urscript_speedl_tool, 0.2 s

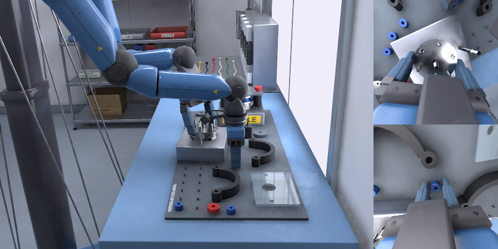R 119 537 1051, 0 100 0, -8 0 -100, 31. L 27 468 1172, 22 95 -21, -69 0 -72, 91. Base. Camera 560, -2 37 93, 100 5 0

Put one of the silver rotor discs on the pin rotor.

speedl(in_tool([0.001, 0.002, 0.002, 0.00, 0.00, 0.00]), a=5) # right
rq_move(213) # right
speedl(in_tool([0.000, 0.000, 0.000, 0.00, 0.00, 0.00]), a=5) # left
rq_move(0) # left
set_base([0.000, 0.000, 0.00])
